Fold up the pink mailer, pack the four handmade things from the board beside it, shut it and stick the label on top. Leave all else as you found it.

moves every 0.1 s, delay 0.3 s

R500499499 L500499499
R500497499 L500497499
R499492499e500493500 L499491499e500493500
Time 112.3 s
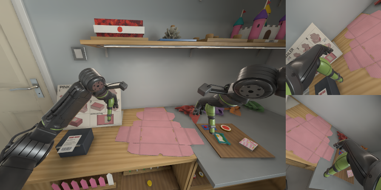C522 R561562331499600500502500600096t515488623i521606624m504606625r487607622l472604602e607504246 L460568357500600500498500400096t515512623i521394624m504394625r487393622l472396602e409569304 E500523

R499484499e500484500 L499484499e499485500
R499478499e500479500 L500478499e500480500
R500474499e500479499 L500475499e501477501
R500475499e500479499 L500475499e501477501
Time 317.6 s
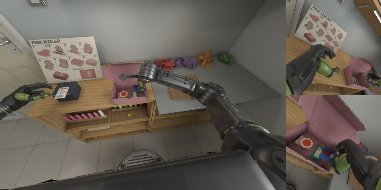C552 R494608351499600500485500599005t517532607i519560608m506545563r490543556l478542551e574581314 L384587328587526541542501409041t515481624i523425625m506425625r490459566l479461560e377589215 E492552

R499540505t500505497i501494497m500500499l500500499e498517492
R501534502
R502525500t500504498
R502513499t500502498i500496498m500500501
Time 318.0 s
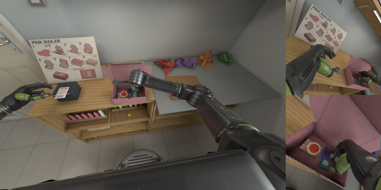C552 R485623356500600499485501599005t517532607i518560607m506545564r490543557l478542552e564585314 L384587327587526541542501409041t515481624i523425625m506425625r490459566l479461560e377589215 E492552

Rt500502499i500497499m500499502r500500502l501499502
Ri501496499m500499503r500499502
Rt501503499m500500501
hold
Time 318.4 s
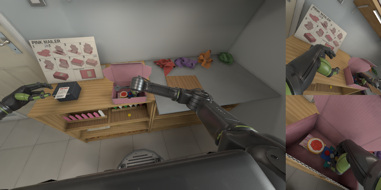C552 R485631357499600500484500599005t517532606i518560607m506545564r490543557l478541551e564590313 L384587328587526541542501409041t515481624i523425625m506425625r490459566l479461560e377589216 E492552

Rt500501500i500499500r500501499l500500499
Rt499499500i499501500
Rt499497500i499502500
Rt500497500
hold
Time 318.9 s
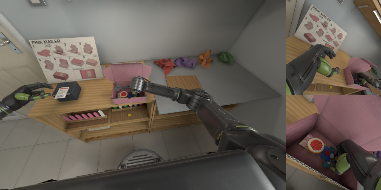C552 R485631357499600500485500599005t517532606i519560607m506545565r490542558l479541552e564590312 L384587328587526541542501409041t515481624i523425625m506425625r490459566l479461560e377589215 E492552

R501501499t500494501i499507501m500499501r500499501l500500501
Rt500489502i498514501m500499504r500499502l500500503
Rt500487502i498515501m500500506r500497504l500499503
Rt500489501i498513501m500500506r500497504l501498503
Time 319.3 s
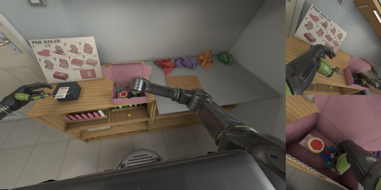C552 R485631357499600500485500599008t516530606i518561606m506545565r490543557l478541552e564590312 L384587328587526541542501409041t515481624i523425625m506425625r490459566l479461560e377589215 E492552

R502498499t501493499m500500505r500498504l501498503
R502480498t500501499i500498500l501499503
R502462496t500504499i501495500r500500502
R504455494t500504500i501495500m500500501
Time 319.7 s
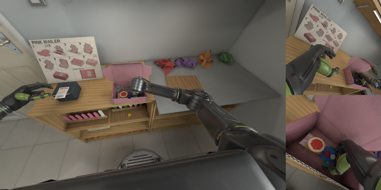C552 R485631356499600500485500599031t516516607i516579608m506544572r490539562l479539556e564590312 L384587328587526541542500409041t515481624i523425625m506425625r490459566l479461560e377589215 E492552

R508457492t500503500r500501501l500500501e504481509
R518464490r500501501e514483506
R529472489r500501501
R538479491r500501501l500501501
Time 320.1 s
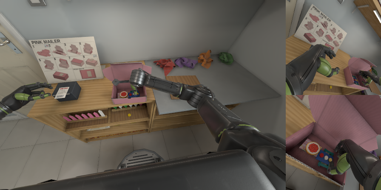C552 R486617355499600500485500599024t517520607i517574608m506544574r490539564l479538558e564586314 L384587327587526541542501409041t515481624i523425625m506425625r490459566l479461560e377589215 E492552

R543484494
R543489495
R540490496
R524493497
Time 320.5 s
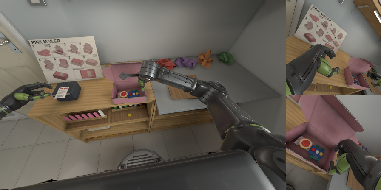C552 R499605351499600500485500599023t516521606i517574608m506544574r490540566l479539559e574580315 L384587328587526541542501409041t515481624i523425625m506425625r490459566l479461560e377589215 E492552

R508497499
R501499500
hold
hold
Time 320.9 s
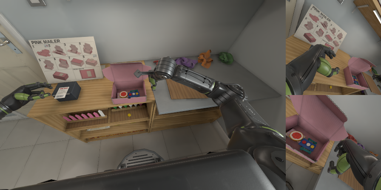C552 R512602349499600500484500599023t516521606i517574608m506544574r490541566l479539560e588578310 L384587328587526541542501409041t515481624i523425625m506425625r490459566l479461560e376589215 E492552

Rt501498504i500503506m500500504
Rt502490513i501513515m499505523
Rt501479517i503524516m498522542
Rt500472511i505525509m499554543
Rt498478504i505514503m498553526
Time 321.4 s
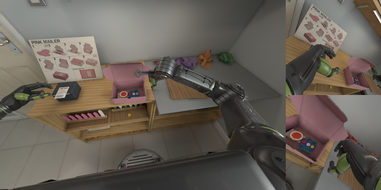C552 R512602349499600500485500599024t517520607i517575609m506543575r490541566l479539560e588578310 L384587328587526541542501409041t515481624i523425625m506425625r490459566l479461560e376589215 E492552

Rt498488499i504507499m503538507
Rt498496499m502516500
hold
hold
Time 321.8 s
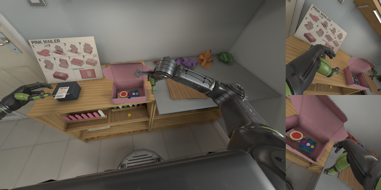C552 R512602349499600500485500599094t517490624i522603625m504596626r490541566l479539560e588578310 L384587328587526541542501409041t515481624i523425625m506425625r490459566l479461560e376589215 E492552

R511497506500501507500t500508501i500495501m500496500 L509500508500501500500
R520495512499502515500t500514501i500489501m500490500e531500481 L516501518500503500500
R524495515498502518500t500515501i500486501m500489500 L519500522500504500500
R523495515498501517500t500513500i500488500m500488500 L519500522500503500500
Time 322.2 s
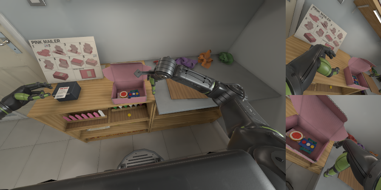C552 R512602350498600500484500599096t515489623i523606624m506606626r490541566l479539560e590578308 L384587328587526541542500409041t515481624i523425625m506425625r490459566l479461560e376589216 E492552

R522496515499501517500t500513500i500489500m500488500 L518501521500503500500
R521496514499502517500t500511500i500489500m500488500 L517502520500503500500e499500521
R518496514499502517500i500489500m500488500 L517502520500503500500
R513495514499502518500t500504500i500496500m500493500 L518502521501503500500
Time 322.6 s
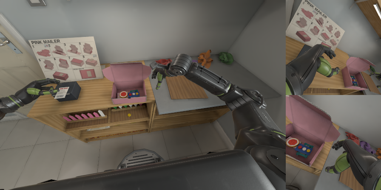C552 R521600356473596497487499599069t515507624i523589626m506591625r490541566l479539560e603579298 L392588338590526536537500407041t515481624i523425625m506425625r490459566l479461560e375589226 E492552

R507496513499502518500t500503500i500495500m500495500 L518502521500503500500
R503497512499502517500t500503500m500496500 L518502521500503501500
R501497512499502517500i500498500m500498500 L517501520500503501500
R501496512498502517500t500507499i500496499m500495499r500500498l500500498 L517501520500503500500
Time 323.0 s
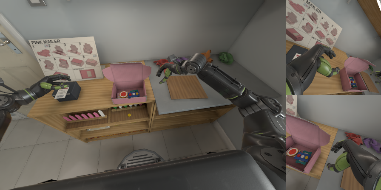C552 R526598362451587497490498599048t515515624i523578626m506579626r490541566l479539560e609579292 L398589346591526532533501405041t515481624i523425625m506425625r490459566l479461560e376591234 E492552

R501496512498502517500t500502500i500498500m500498500r500499500l501500500 L518501521500503500500
R500497512499502517500t500499500i501500500m500501500l500500501 L519502520500503500500
R500498512499502517500m500502500r500500501l500500501 L518502519500503500500
R499497512499502517500i500501500 L518501519500503500500
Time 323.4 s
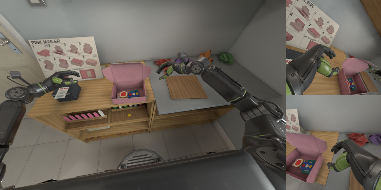C552 R526596368431572497493498600041t515519624i523575625m506575625r490541565l479539559e610582289 L406590355593526527528500404041t515481624i523425625m506425625r490459566l479461560e379593245 E492552

R499497512499502517500 L520501518501503501500
R499498512499502517500 L523501516501503501500
R499498512498502517500 L523500514500503500500
R499497511498502516500 L520500511500503500500
